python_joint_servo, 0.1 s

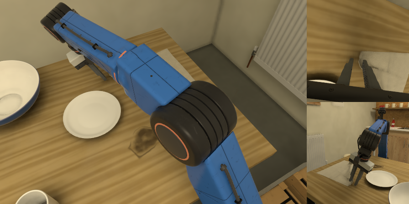R joints 74 32 66 -19 88 17, 408 -872 24, -33 0 -94, -94 0 33, 29. Camera 520 -246 647, -27 -54 -80, -89 46 -2
arm.servo_j([1.293, 0.556, 1.149, -0.328, 1.529, 0.303])
arm.gripper.move(0.029)

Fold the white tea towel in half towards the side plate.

arm.servo_j([1.302, 0.539, 1.133, -0.312, 1.538, 0.197])
arm.gripper.move(0.038)
